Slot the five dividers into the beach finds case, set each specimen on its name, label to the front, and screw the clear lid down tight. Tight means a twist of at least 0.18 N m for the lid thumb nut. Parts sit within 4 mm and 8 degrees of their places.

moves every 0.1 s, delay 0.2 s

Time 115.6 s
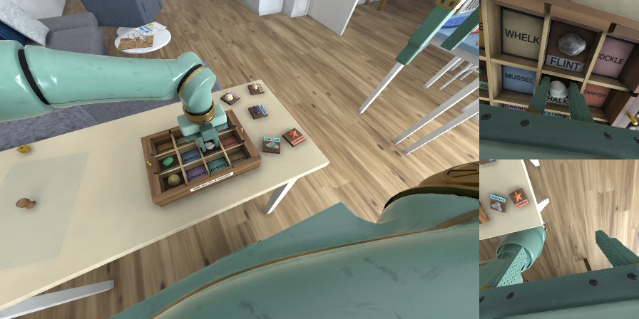C560 R589539326501600501592499540110e623490262 L482603318500600500591500542040e425525277

L500499500
L500497500
L500492500
L501487500
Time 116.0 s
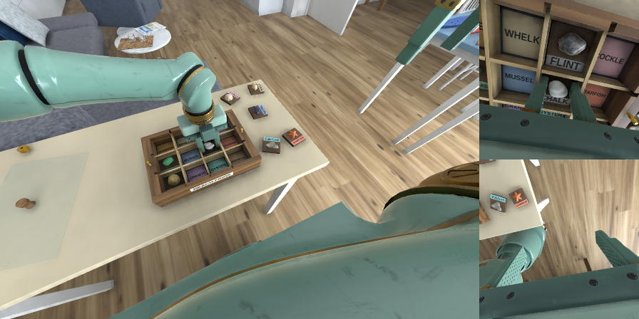C560 R589539326501600501592499540110e623490262 L482602318500600500591500542036e425525277

L500484499
L499482499
L495476497500497500500
L488470493500494500500
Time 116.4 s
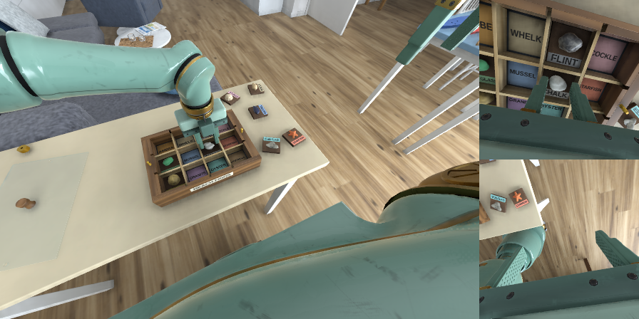C560 R589539326501600501592499540110e623490262 L482596318500600500591500542036e425521277

L472468484500490500500
L457471476500488500500
L446477471499486500500
L443484467499486500500
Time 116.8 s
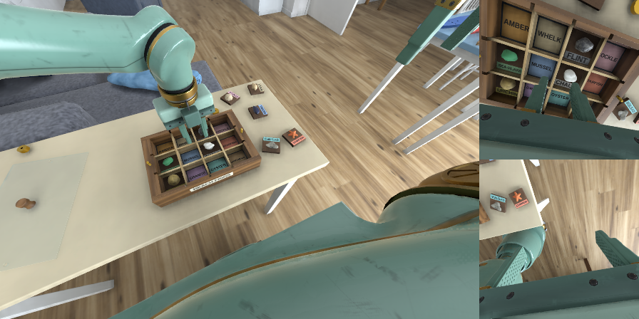C560 R589539326500600501592499540110e623490262 L471584312500600501585500553036e413512269

L443489465499486500500
L443490463499485500500
L444491460499485500500
L445491458499486500500
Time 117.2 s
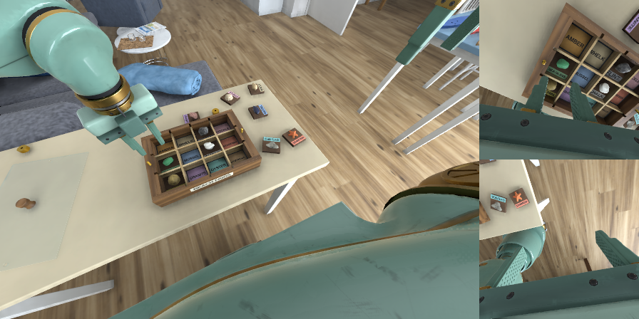C560 R589539326500600501592499540110e623490262 L447578298501600501572499569036e393508251

L447491456499486501500
L449491454499486501500
L452491452499485501500
L453491450499485500500
